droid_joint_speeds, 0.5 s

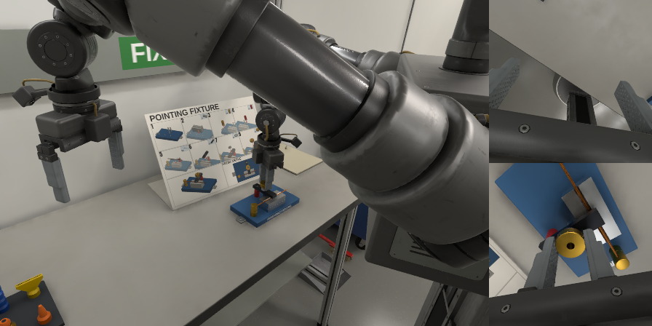R joints 102 31 -118 127 -66 -5 -43, 414 -220 85, 0 0 -100, -71 71 0, 30. L joints 127 21 -126 85 -72 36 148, 583 247 302, 0 0 -100, 0 -100 0, 110. Torso joints 785. Base. Camera 181 582 575, 32 -83 -46, -93 -38 4

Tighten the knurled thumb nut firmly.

[-0.04, 0.02, 0.06, 0.00, -0.05, 0.00, 2.23, 0.99, 0.00, 0.00, 0.00, 0.00, 0.00, 0.00, 0.00, 0.00, 0.000, 0.000, 0.000, 0.000]
